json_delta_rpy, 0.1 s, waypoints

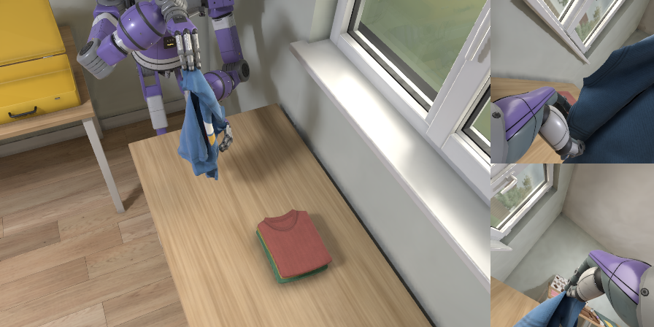R 616 -70 1350, 71 -7 -70, 69 -7 72, 0, tips 14 45 124, 22 50 126, 3 52 127, -13 47 121. L 595 -24 1001, 75 -59 -31, -62 -79 0, 49, tips 15 -14 125, 21 -79 126, 4 -78 125, -12 -79 122. Base. Camera 1459 -315 2013, -57 27 -77, 40 92 3

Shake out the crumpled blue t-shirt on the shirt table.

{"right": {"position": {"x": -0.4, "y": -0.3, "z": 0.9}, "thumb": {"thumb_x": 6.1, "thumb_y": 35.9, "thumb_z": -20.3}, "index": {"index_x": -3.8, "index_y": -22.5, "index_z": -11.6}, "middle": {"middle_x": 1.6, "middle_y": -13.9, "middle_z": -7.7}, "ring": {"ring_x": 0.0, "ring_y": 0.3, "ring_z": 0.4}}, "left": {"position": {"x": 0.1, "y": -0.2, "z": 0.8}, "rotation": {"roll": 0.1, "pitch": 0.2, "yaw": -0.4}, "grip": 0.40, "thumb": {"thumb_x": 0.0, "thumb_y": -5.3, "thumb_z": 0.0}, "index": {"index_x": 0.0, "index_y": 6.8, "index_z": 0.0}, "middle": {"middle_x": 0.0, "middle_y": 6.8, "middle_z": 0.0}, "ring": {"ring_x": 0.0, "ring_y": 6.7, "ring_z": 0.0}}}
